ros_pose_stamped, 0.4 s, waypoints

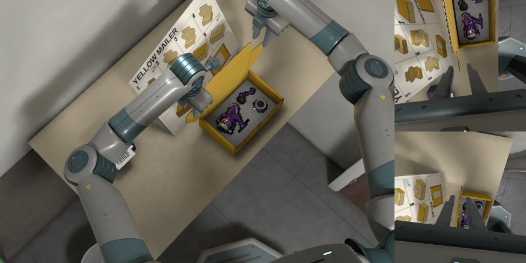R 796 -220 1065, 0 0 -100, -86 -51 0, 30. L 628 51 1066, 0 -1 -100, -86 -52 0, 35. Base. Camera 137 149 2368, 30 -7 -95, -26 -97 -1
right_pose: {position: {x: 0.7959, y: -0.2200, z: 1.0651}, orientation: {x: -0.870, y: 0.493, z: 0.002, w: 0.002}}
right_gripper: {position: 0.0299}
left_pose: {position: {x: 0.6279, y: 0.0509, z: 1.0663}, orientation: {x: 0.871, y: -0.492, z: 0.002, w: 0.002}}
left_gripper: {position: 0.0348}
base: {forward: 0.0000, left: 0.0000, turn_left: 0.000}

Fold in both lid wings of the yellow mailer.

right_pose: {position: {x: 0.7942, y: -0.2206, z: 1.0148}, orientation: {x: -0.870, y: 0.493, z: 0.000, w: -0.002}}
left_pose: {position: {x: 0.6290, y: 0.0525, z: 1.0161}, orientation: {x: 0.871, y: -0.492, z: -0.001, w: -0.001}}
left_gripper: {position: 0.0301}
base: {forward: -0.0001, left: 0.0001, turn_left: 0.000}
